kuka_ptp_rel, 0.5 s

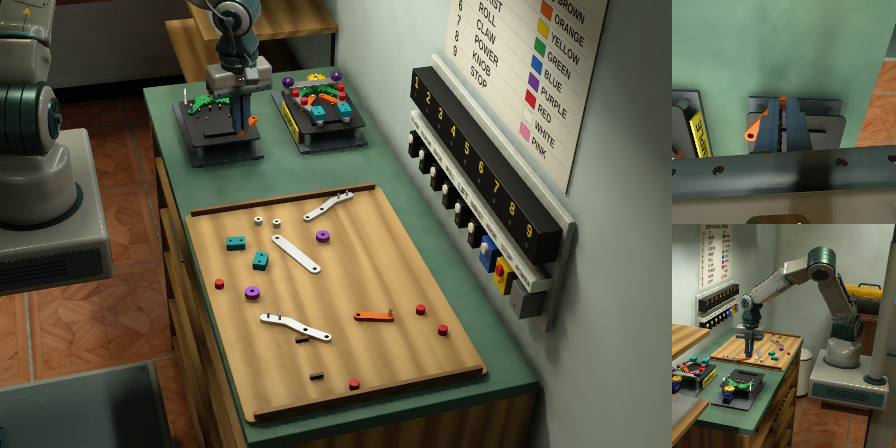R joints -74 43 -71 124 53 53 53, 442 127 109, 0 0 -100, -99 -13 0, 4. Torso joints 480. Base. Camera 127 -1375 1038, 26 76 -60, 95 -30 3

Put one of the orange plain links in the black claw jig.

PTP_REL {A1 -15.11, A2 1.60, A3 0.85, A4 -0.41, A5 1.88, A6 -0.04, A7 10.54}
GRIP(0.0)
